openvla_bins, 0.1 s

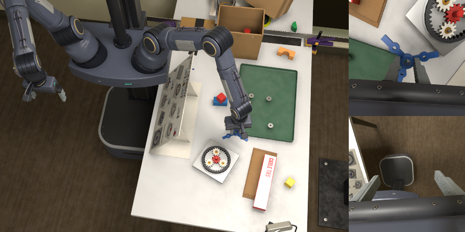R -484 -75 1570, 4 44 90, -99 -10 9, 110. L 278 69 1840, 4 44 89, -99 10 0, 26. Base. Camera 1792, -4 -44 -90

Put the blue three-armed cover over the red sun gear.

128 128 128 128 128 128 255 116 140 122 128 128 127 0 128 128 128
